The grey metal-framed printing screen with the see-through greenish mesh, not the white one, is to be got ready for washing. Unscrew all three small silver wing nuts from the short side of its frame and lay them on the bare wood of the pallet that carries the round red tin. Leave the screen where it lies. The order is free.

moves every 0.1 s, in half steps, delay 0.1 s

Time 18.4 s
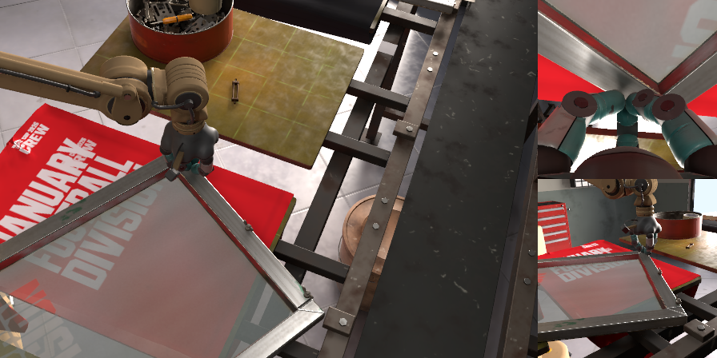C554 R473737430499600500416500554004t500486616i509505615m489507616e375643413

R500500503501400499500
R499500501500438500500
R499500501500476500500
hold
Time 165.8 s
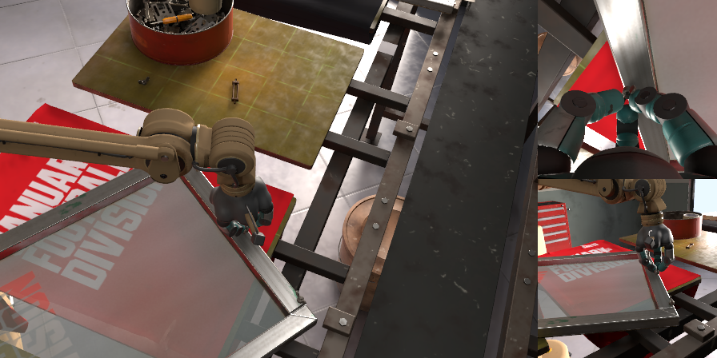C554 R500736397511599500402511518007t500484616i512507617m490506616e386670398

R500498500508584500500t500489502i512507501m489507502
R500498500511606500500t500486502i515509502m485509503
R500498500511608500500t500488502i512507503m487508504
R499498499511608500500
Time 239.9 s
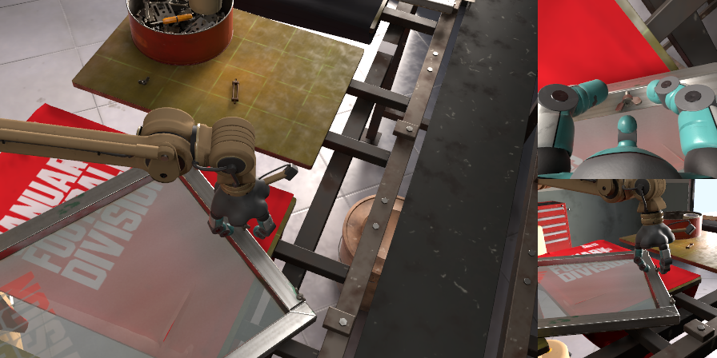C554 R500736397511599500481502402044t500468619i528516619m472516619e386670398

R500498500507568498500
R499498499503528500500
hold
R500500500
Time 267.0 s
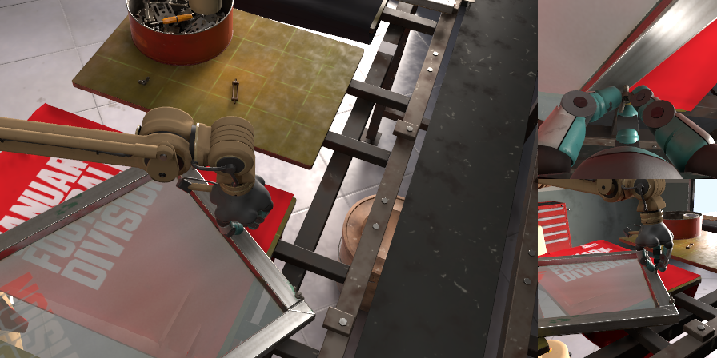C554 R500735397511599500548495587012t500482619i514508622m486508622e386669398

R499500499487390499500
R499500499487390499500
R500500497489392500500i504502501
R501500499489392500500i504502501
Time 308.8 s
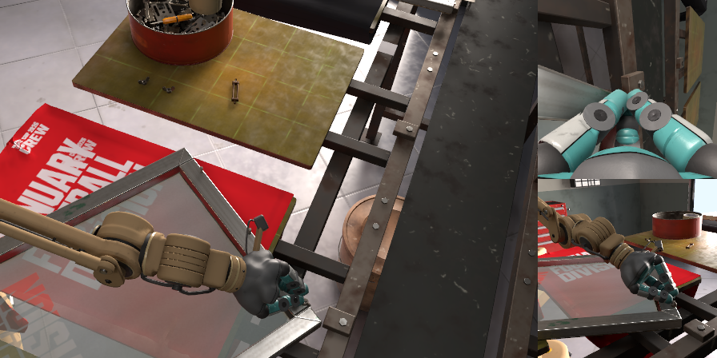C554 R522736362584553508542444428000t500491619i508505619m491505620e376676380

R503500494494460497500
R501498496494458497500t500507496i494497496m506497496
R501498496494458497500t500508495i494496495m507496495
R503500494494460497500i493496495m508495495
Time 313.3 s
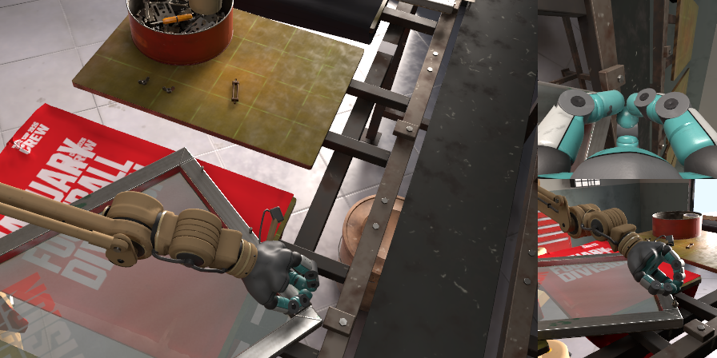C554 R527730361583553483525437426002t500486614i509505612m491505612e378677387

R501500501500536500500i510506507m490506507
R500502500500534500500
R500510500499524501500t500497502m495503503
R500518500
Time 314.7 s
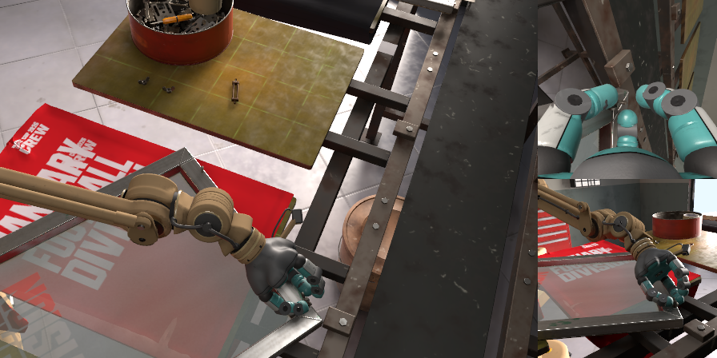C554 R527736361576553462505437423022t500479620i519511620m481511620e381683391

Rt500505500i494497500m506496501
Rt500505500i494497498
R500500500500498500500t500503498i495497497m506497497
R499500499500484500500t500504497i494497497m507496497
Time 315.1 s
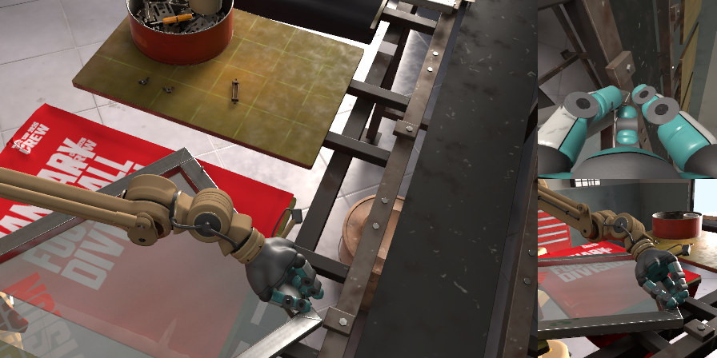C554 R527736362576552462505437423012t500484620i514508622m485509623e381683391

R497500500500470500500t500504497i494497497m507496496
R496498499500462500500
R497498500500462500500
R497498500500462500500
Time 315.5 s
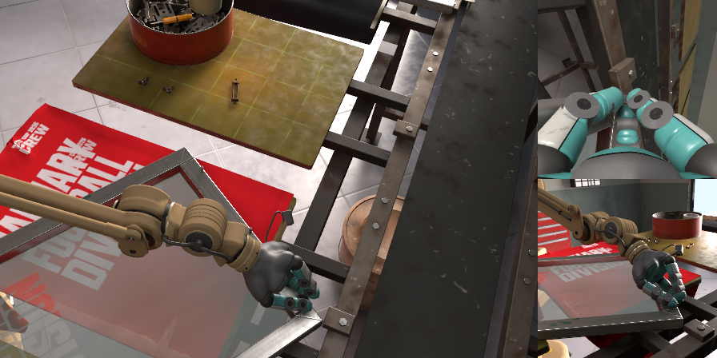C554 R527736362583552479521437425007t500484619i508505619m486508622e379679387

R496498501499460501500
R496498499500460500500
R496498501500460500500
R497498500500460500500t500505498i499499499m508495495
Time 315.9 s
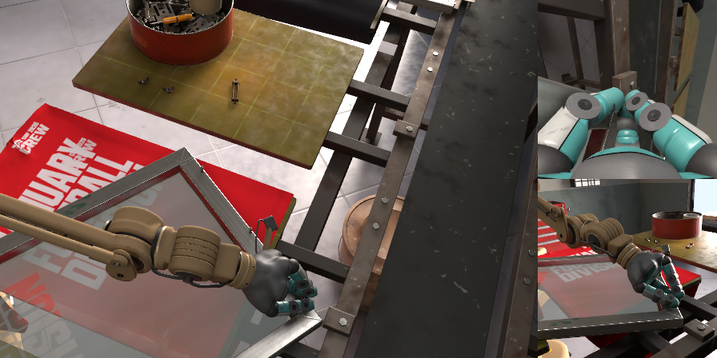C554 R526736362585553498538437433005t500486619i507504619m486508622e378679383

R499498501500460500500i498499498m508495495
R499498501500460500500t500502500i501500501m506497497
R497498503500462500500i502501501m505497498
R499500501500462500500t500502499i500500501m506496496
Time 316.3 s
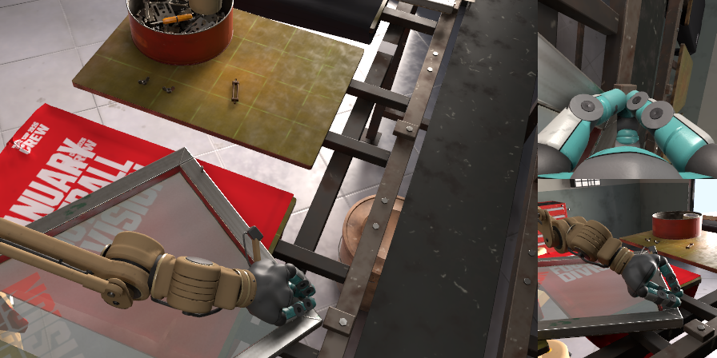C554 R526736362582553522555436446003t500488618i507504618m486508622e379685377

R499500504501464499500t500504497i496498497m510494494
R499500501501476499500t500505497i494497496m509495494
hold
Rt500505498
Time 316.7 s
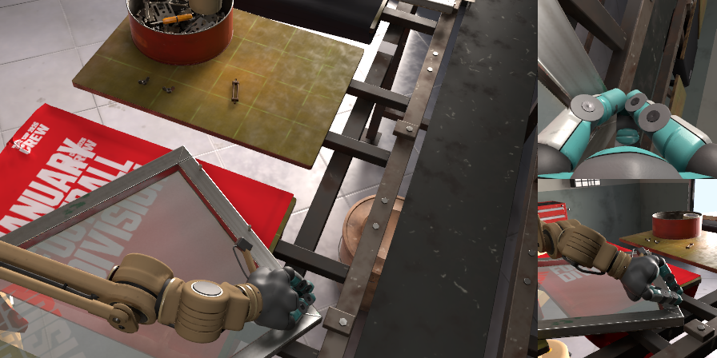C554 R526736362575552541566436460000t500488618i507504618m490506620e381697372

Rt500506499i498499498m506496496
Rt500505499i499499499m505497497
Rt500501500i501501501m502499499
Rt500493501i508504502m496502500
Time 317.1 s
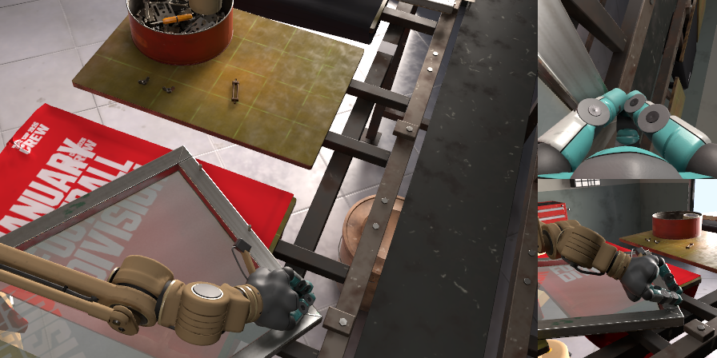C554 R526736362575552541566436461000t500489620i507504618m489506621e381698372

Rt500489500i513507502m490506500
Rt500487501i512507501m490506499
Rt500486500i511506500m487507498
Rt500492499m492504499
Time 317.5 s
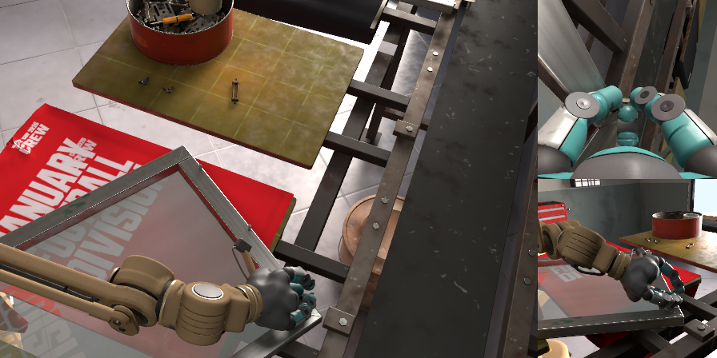C554 R526736362575552541566436461018t500480620i516509620m483510620e381698372

Rt500494500m497502500
Rt500495500
R496498496
R490492493t500495502
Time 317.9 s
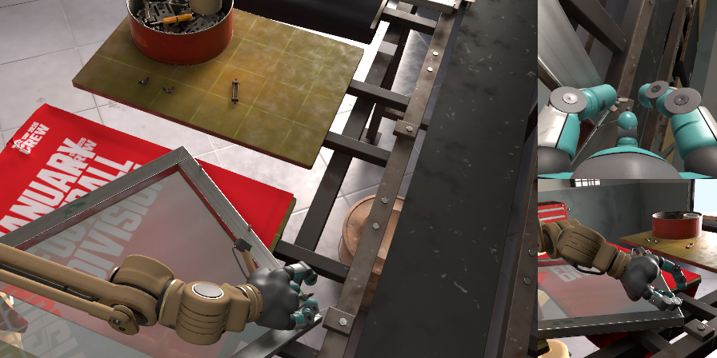C554 R526735362574552541566437461028t500476618i521512619m478513619e381698372

R486486492500500500500
R487484493t500498502
R491488495t500502500
Rt500503500
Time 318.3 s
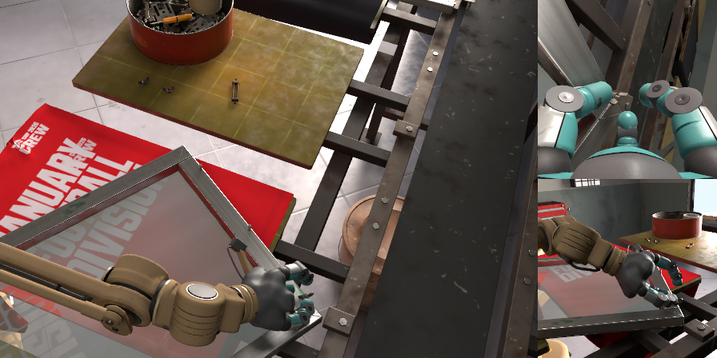C554 R523733361574552541567437461031t500472620i521512619m479512619e380692372

hold
Rt500502500
Ri499500500
R500492500t500505500i496498500m504498500
R500486500500502500500t500504498i496498498m504498498
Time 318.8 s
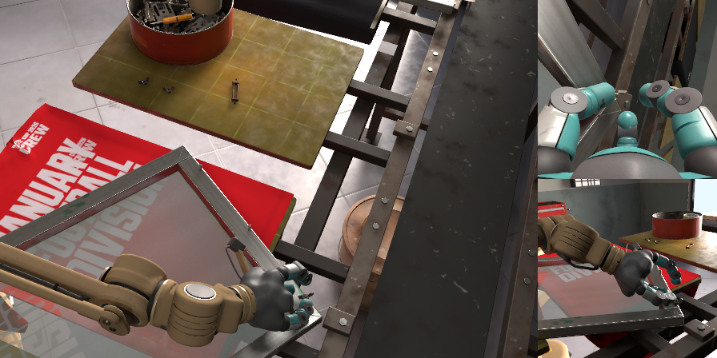C554 R523733361574552541567437461028t500475620i521512619m479512619e380692371

R501488501503514500500t500501500i499500500m501500500
R503496503507528501500t500502500i498499500m502499500
R504498504510538501500t500505498i494497497m506497497
R504498504510540501500t500500501i500500501m500500501
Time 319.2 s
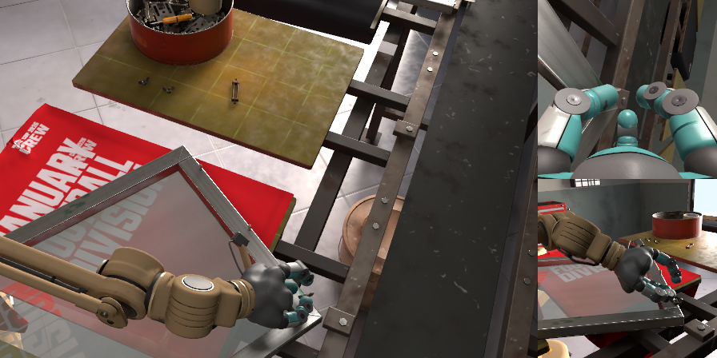C554 R524731361579552533561439450022t500478619i519511619m481511619e378683374

R503500503508538500500t500501500i499499500m501499500
R504500501508538500500t500504497i494497496m506497496
R506500503510540501500t500501500i501500500m499500500
R504500504509540503500t500499501i502501501m499501501
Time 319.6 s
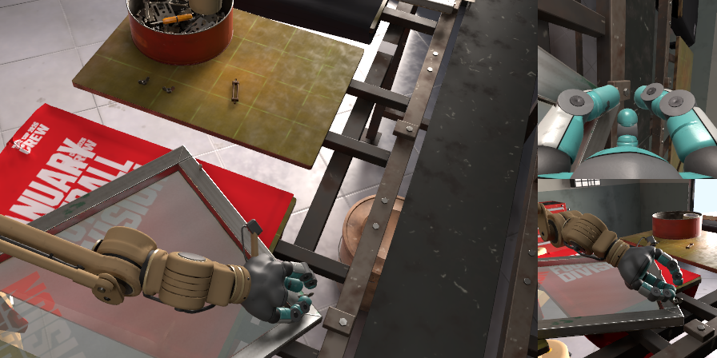C554 R525731361586550513544443430014t500482618i515509617m485509617e376677380

R504500504509538503500
R506500503508538500500
R506500503508540500500
R504500504510540501500
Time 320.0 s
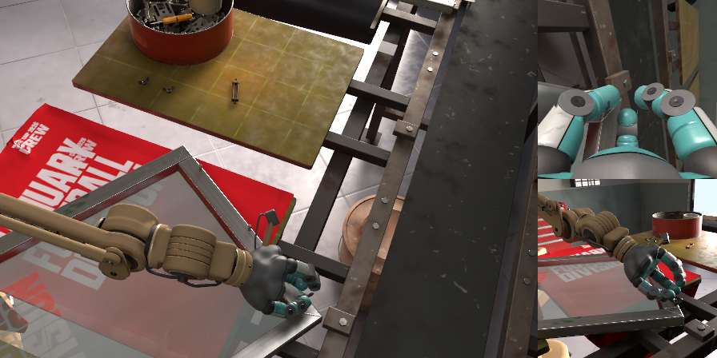C554 R526731362586551493523449417019t500480620i518510619m483510619e377676385

R504500504509540503500
R506500503507538501500
R504508501506526500500
R500518500
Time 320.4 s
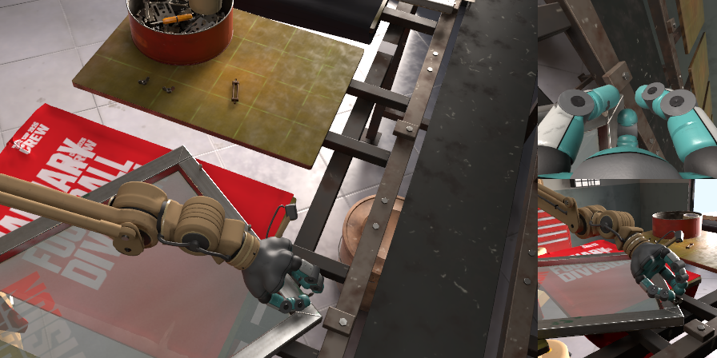C554 R527732362581553474500454411020t500480620i518510619m483510619e379679389

R499526499
R500526500
R500516500
hold
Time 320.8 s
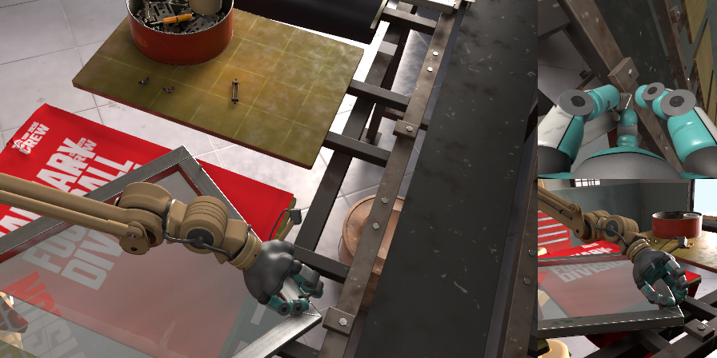C554 R527737362580553472498455411020t500480620i518510619m483510619e380681389

hold
hold
Rt500504500i496498500m506497499
Rt500509499i506503501
Rt500509499
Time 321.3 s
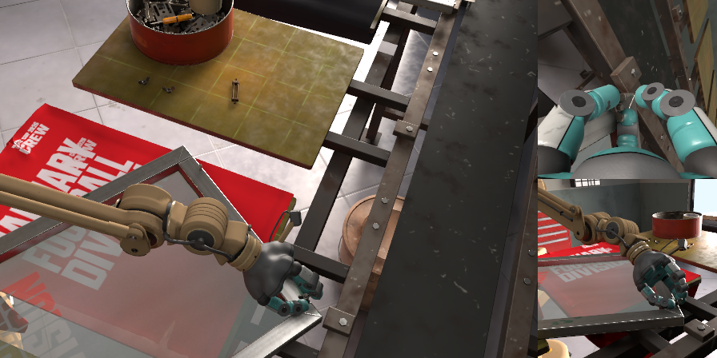C554 R527737362580553472498455411017t500481620i517510620m484509619e380681389

Rt500509498m506497499
Rt500509497i505503500
hold
Rt500510495m506497498
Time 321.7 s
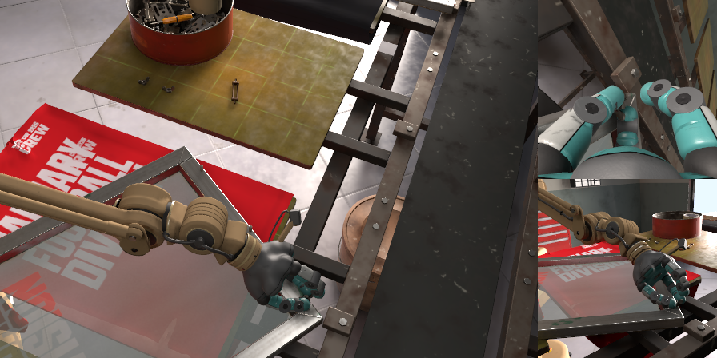C554 R527737362580553472498455411018t500485622i523513620m485508621e380681389

Rt500513493
R501502499t500514492
hold
Rt500507496
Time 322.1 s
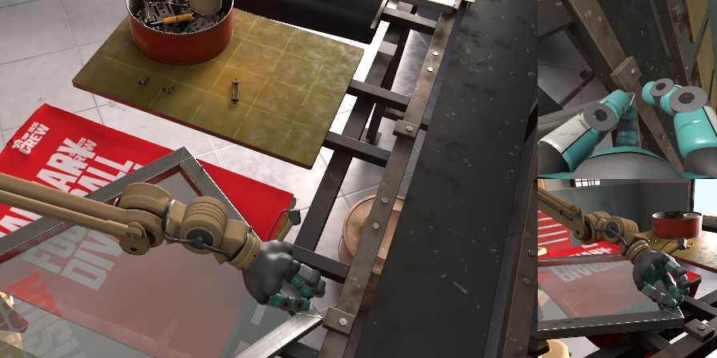C554 R527737363580553472498455411015t500492618i524514620m485509622e380680389

Rt500508494m506497498
Rt500500499m501500500
Rt500491504m494503502
hold
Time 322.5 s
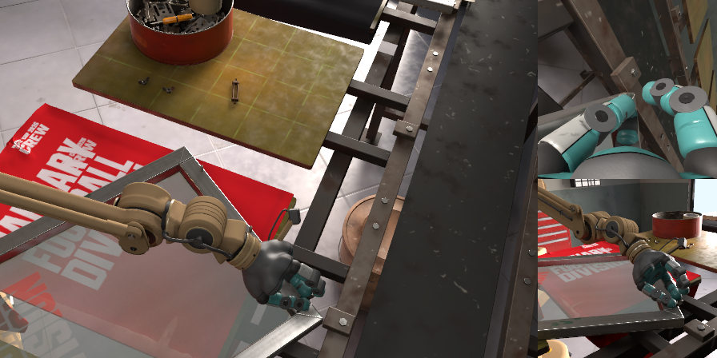C554 R527736363580553472498455411013t500496615i525514620m484509623e380680389

Rt500491503m494503502
Rt500491503m494503502
Rt500491502m494503501
Rt500491501
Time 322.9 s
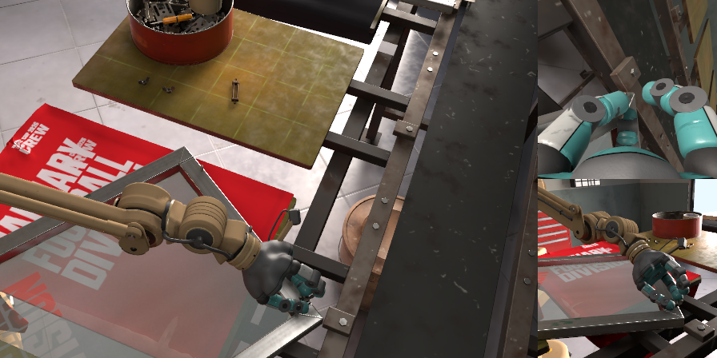C554 R527736362580553472498455411021t500488617i525514620m481511624e380680389

Rt500491501
Rt500490500
Rt500496500
Rt500501499
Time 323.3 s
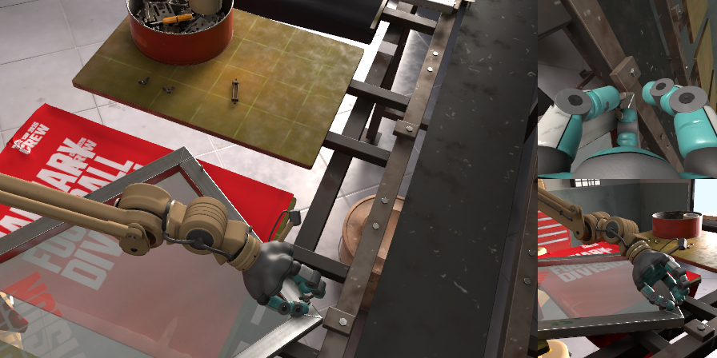C554 R527737362580553472498455411028t500478618i525514620m480511623e380681389

hold
Rt500503500
Rt500500503m494503501
Rt500505502m503498500
Rt500503502m506497499
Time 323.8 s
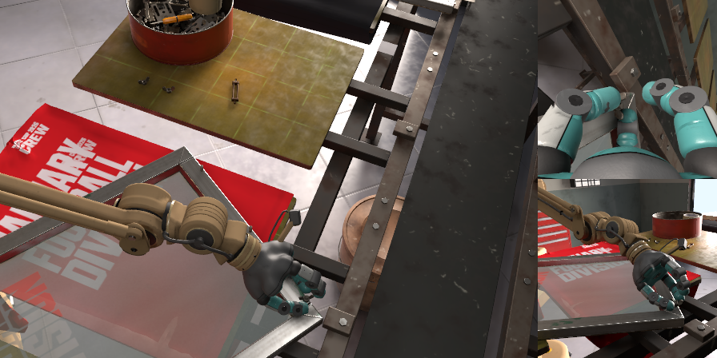C554 R527737362580553472498455411026t500481618i525514620m480512623e380681389

hold
Rt500502500
Rt500503500m503498499
Rt500504499
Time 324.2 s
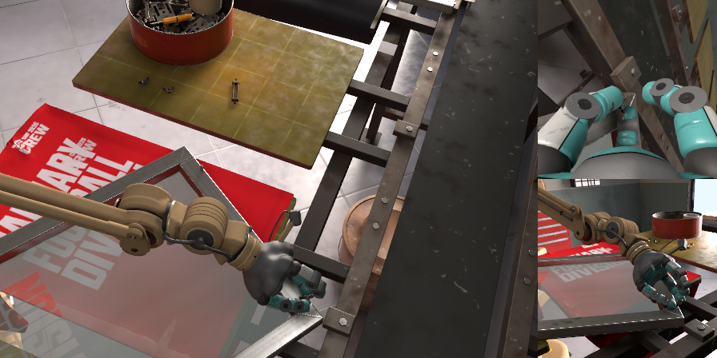C554 R527737362580553472498455411021t500484620i525514620m484509623e380681389

Rt500504498m504498498
hold
Rt500502497
Rt500501497
Rt500500497
hold
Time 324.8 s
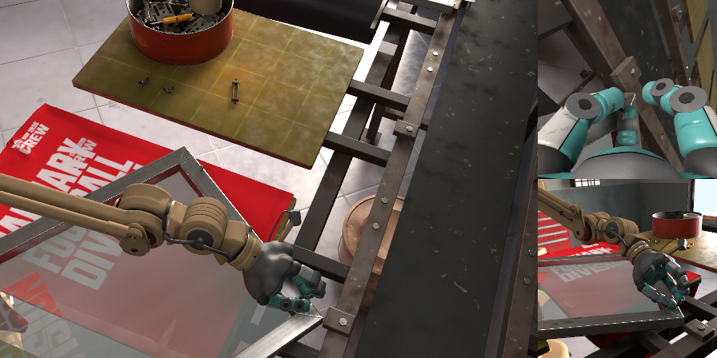C554 R527737362580553472498455411020t500485619i525514620m485509623e380681389

Rt500501500
R500500500500488500500
R500502500500472500500
R499500499500464500500
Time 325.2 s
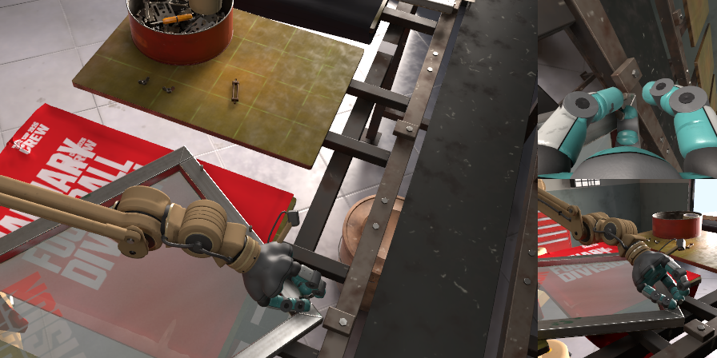C554 R527737362582553479506455411020t500484619i525514620m485509622e379680387

R499500499500462500500
R499500499501462501500
R500500497501462501500
R501500499500462500500
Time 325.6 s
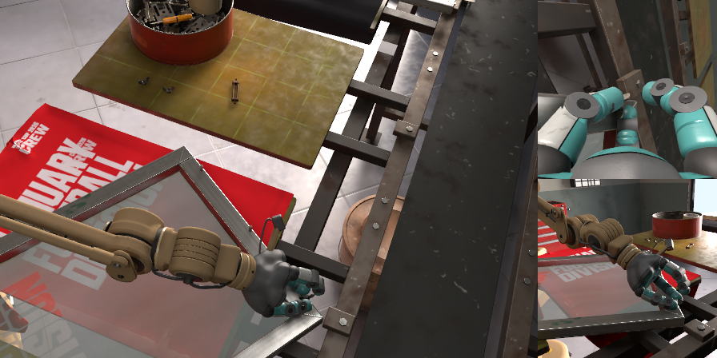C554 R527737362584554502530455416020t500484619i525514620m485508622e378680382

R500500500500462500500t500500501
R499500499500462500500t500500502m504498498
R499500499501460499500
R499500499501460499500t500501501m505497498
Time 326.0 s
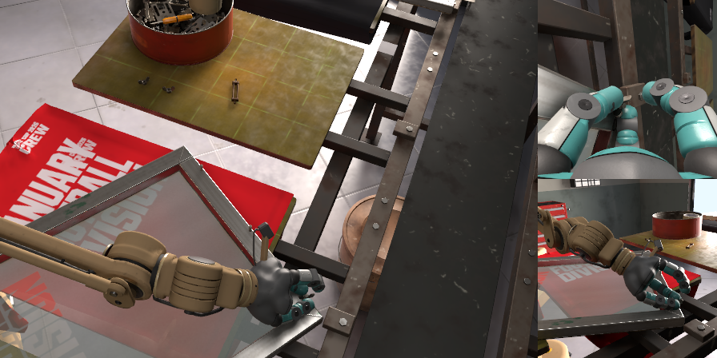C554 R526737362581553525552455428020t500484621i525514620m486508622e380687376

R500500500500462500500t500502499
R500500500500474500500t500503498
hold
hold
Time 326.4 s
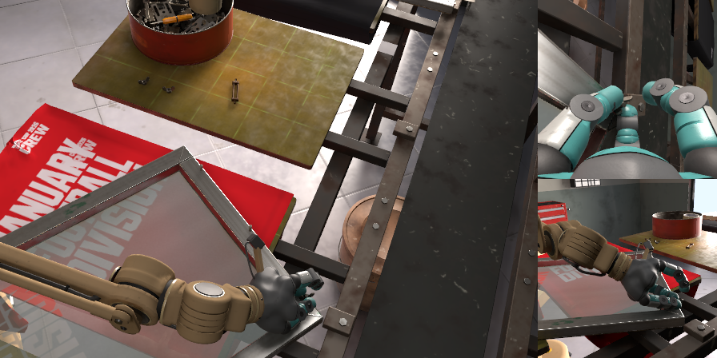C554 R526737361575553539564455438019t500484621i525514620m486508622e382699372

Rt500500499m503498498
Rm501499499
Rt500500501m499500500
Rt500500501i501500500m498501500
Rt500499500i501501500m496502499
Ri502501500m495503499
Rt500497499i503502500m495503496
